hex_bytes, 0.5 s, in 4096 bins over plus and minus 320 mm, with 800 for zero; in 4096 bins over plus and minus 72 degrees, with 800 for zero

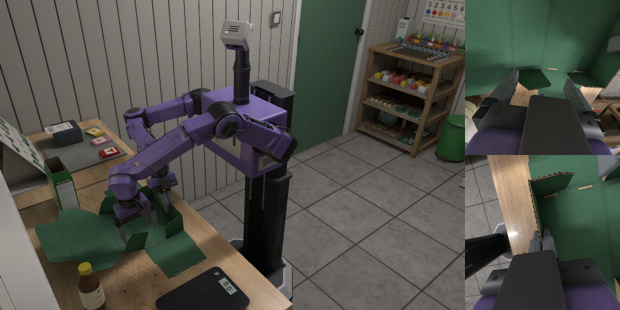R -219 860 1048, 25 91 -34, -82 1 -58, 7. L -289 825 891, 9 99 6, 82 -11 57, 94. Base. Camera 904, 0 52 85, 100 -1 0

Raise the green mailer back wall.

800800800800800800FFF8039297FA82C807802000800800800
